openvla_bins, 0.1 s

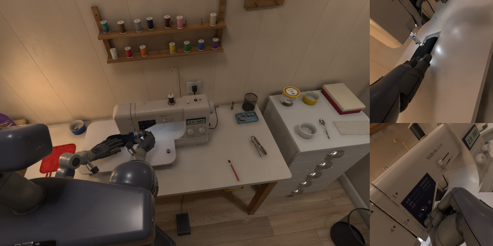R -222 44 1063, -45 -49 74, 88 -39 28, 0, tips 21 44 80, 18 45 123, 6 43 74, -10 40 66, -22 38 60. L -404 190 1101, 8 50 86, -55 74 -38, 29, tips 56 -104 74, 27 -144 97, 5 -153 102, -18 -145 98, -40 -123 85. Base. Camera 1749, -4 -64 -77

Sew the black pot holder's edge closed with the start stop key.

128 129 127 128 128 128 0 128 128 128 128 128 128 128 128 128 128 128 128 128 128 128 128 128 128 128 128 128 72 128 128 128 128 128 128 128 128 128 128 128 128 128 128 128 128 128 128
